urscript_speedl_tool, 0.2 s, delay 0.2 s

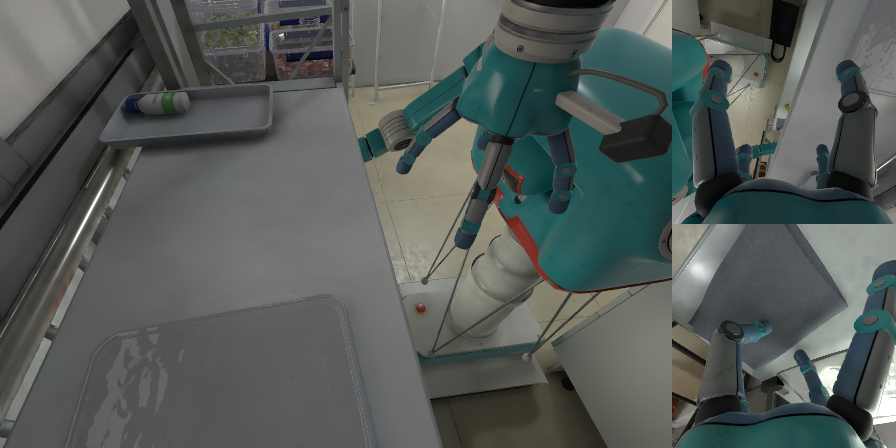R -93 860 766, -1 100 4, -96 0 -27, 39, tips 0 -27 123, 96 0 109, 0 26 123, -93 0 111. L 135 213 230, 0 100 1, -40 1 -92, 126, tips 0 73 123, 73 0 123, 0 -73 123, -73 0 123. Camera 1328, -1 77 64, 100 2 0

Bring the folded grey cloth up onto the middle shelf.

speedl(in_tool([0.000, 0.002, 0.006, 0.00, 0.00, 0.00]), a=5) # right
rq_move(175) # right
set_thumb([0.000, 0.000, 0.000]) # right
set_index([0.000, 0.000, 0.000]) # right
set_middle([0.000, 0.000, 0.000]) # right
set_ring([0.000, 0.000, 0.000]) # right
speedl(in_tool([0.000, 0.000, 0.000, 0.00, 0.00, 0.00]), a=5) # left
rq_move(0) # left
set_thumb([0.000, 0.000, 0.000]) # left
set_index([0.000, 0.000, 0.000]) # left
set_middle([0.000, 0.000, 0.000]) # left
set_ring([0.000, 0.000, 0.000]) # left
